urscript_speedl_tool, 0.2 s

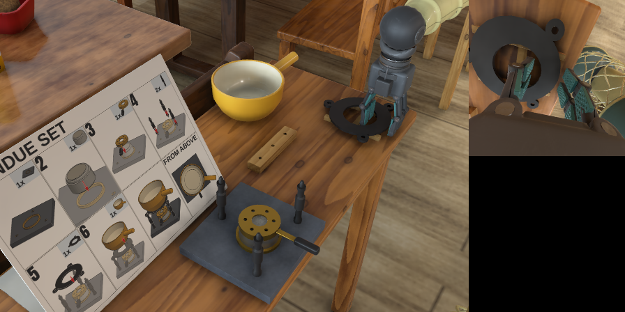R 336 743 963, 0 100 0, 81 0 -58, 56. Camera 770, 0 66 75, 100 0 0

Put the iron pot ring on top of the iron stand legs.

speedl(in_tool([0.000, 0.001, 0.013, 0.00, 0.00, 0.00]), a=5)
rq_move(128)
